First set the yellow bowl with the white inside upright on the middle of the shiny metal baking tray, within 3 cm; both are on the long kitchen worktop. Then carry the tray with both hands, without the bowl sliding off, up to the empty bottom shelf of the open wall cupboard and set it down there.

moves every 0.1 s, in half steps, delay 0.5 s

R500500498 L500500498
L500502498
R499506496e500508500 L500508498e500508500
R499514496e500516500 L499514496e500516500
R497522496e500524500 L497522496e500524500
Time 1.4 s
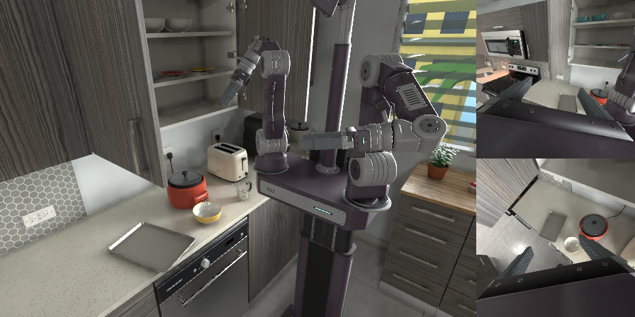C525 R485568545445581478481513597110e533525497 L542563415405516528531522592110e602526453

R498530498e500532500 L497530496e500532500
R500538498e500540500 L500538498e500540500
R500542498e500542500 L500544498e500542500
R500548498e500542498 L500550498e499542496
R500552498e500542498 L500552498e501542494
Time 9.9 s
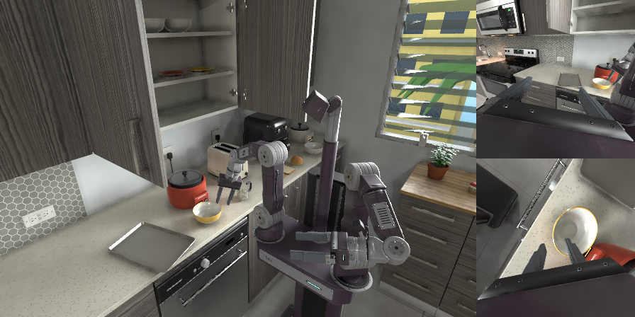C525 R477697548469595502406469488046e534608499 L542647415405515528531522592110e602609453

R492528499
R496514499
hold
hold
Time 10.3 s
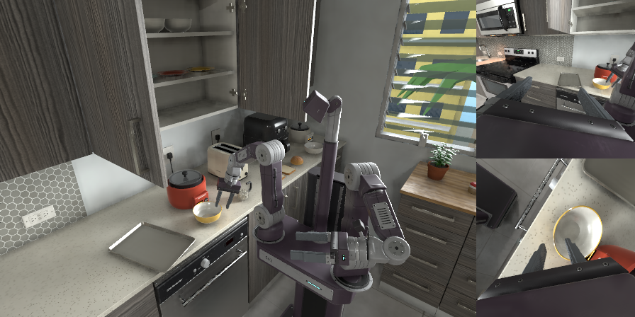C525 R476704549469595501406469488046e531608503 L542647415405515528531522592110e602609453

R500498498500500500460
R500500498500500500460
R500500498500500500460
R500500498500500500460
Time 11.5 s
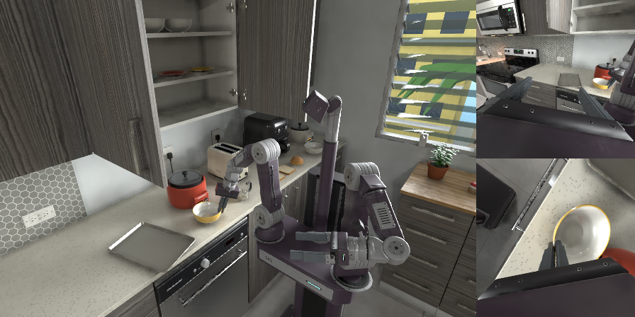C525 R474710549469595502406469488005e527609507 L542647415405515528531522592110e602609453

hold
hold
hold
R487496486500498502500 L491508495505506493460
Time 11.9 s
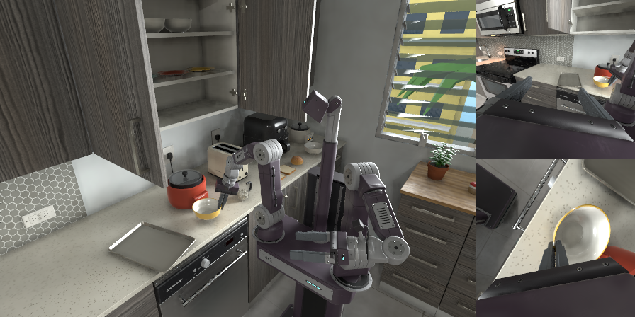C525 R474704549469595501405470488005e530608504 L542647415405516528531522592110e602609453

R474496476 L481518493507510484460
R464496466501496504500 L470526489510514478460
R459498461 L462530490512518474460
R452498456500496502500 L448534493509518470466
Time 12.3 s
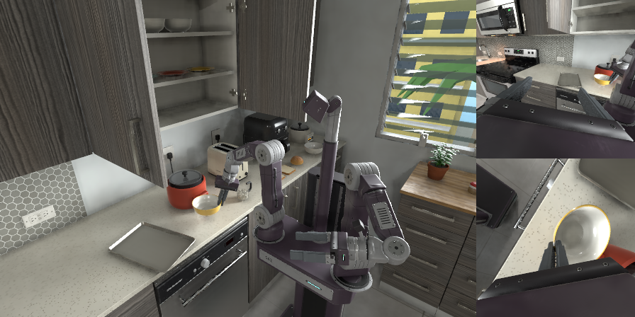C525 R474699549469595501405470488005e531608503 L542647415405516528531522592110e602609453

R445498453498496502500 L438538496507518468500
R442498449498494502500 L426542505505516469500
R442498449 L415544511501514471500
R442496449499496504500 L410542518499512474500
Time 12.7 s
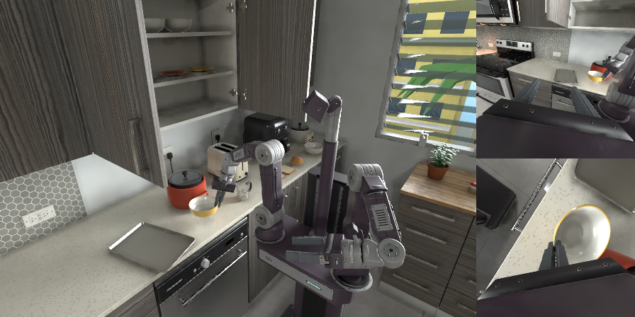C525 R469699545469595502406470486005e531608503 L538650414409523535539515591070e603609448

R442496449499494504500 L408540522498508476500
R442496449498494502500 L406538522494504479500
R442496449498496502500 L404538521495502483500
R442496449498496502500 L403540517493498485500
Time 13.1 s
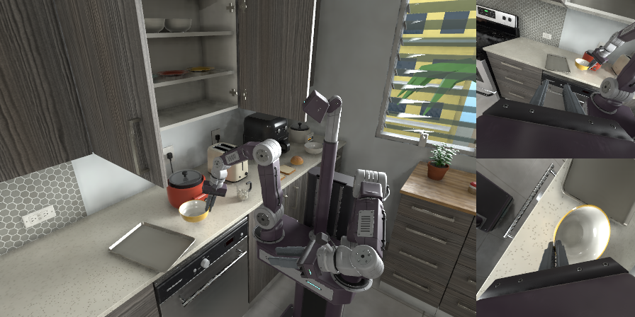C525 R460700537469595501406470484005e528608504 L527657414421538548552500585036e600608435

R444496449499494504500 L403542515494494487500
R444496449499494504500 L405542513494492489500
R445496451 L405542513493490493500
R447496452498496502500 L404540519493488497500
